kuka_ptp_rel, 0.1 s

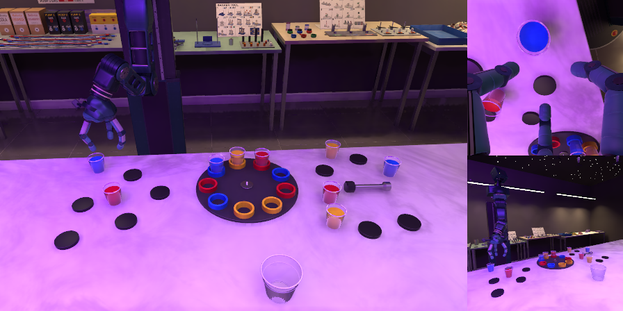R joints 13 1 128 -28 -98 -144, 377 -117 112, 0 1 -100, -50 87 1, 75, tips 0 -46 152, 40 23 152, -40 23 152. Torso joints 813. Base. Camera 1371 156 671, -83 11 -54, 13 99 0

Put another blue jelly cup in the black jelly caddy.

PTP_REL {A1 3.04, A2 0.10, A3 -1.24, A4 0.68, A5 1.38, A6 -0.15}
GRIP(75.5)
